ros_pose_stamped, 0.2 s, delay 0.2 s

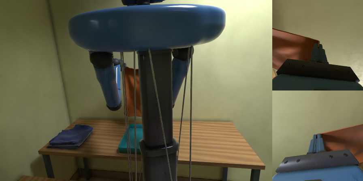R 578 -187 579, 90 -35 -25, -22 10 -97, 3. L 672 52 579, 90 -35 -24, 23 -7 97, 3. Base. Camera -799 199 746, 95 -16 -25, -18 -98 -7
right_pose: {position: {x: 0.5775, y: -0.1872, z: 0.5786}, orientation: {x: -0.443, y: 0.653, z: -0.505, w: 0.350}}
right_gripper: {position: 0.0026}
left_pose: {position: {x: 0.6715, y: 0.0518, z: 0.5787}, orientation: {x: 0.646, y: 0.449, z: 0.344, w: 0.513}}
left_gripper: {position: 0.0032}
base: {forward: 0.0000, left: 0.0000, turn_left: 0.000}

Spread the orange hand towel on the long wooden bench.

right_pose: {position: {x: 0.5774, y: -0.1876, z: 0.5940}, orientation: {x: -0.442, y: 0.652, z: -0.505, w: 0.351}}
right_gripper: {position: 0.0000}
left_pose: {position: {x: 0.6709, y: 0.0510, z: 0.5938}, orientation: {x: 0.646, y: 0.448, z: 0.344, w: 0.513}}
left_gripper: {position: 0.0004}
base: {forward: 0.0000, left: 0.0001, turn_left: 0.000}
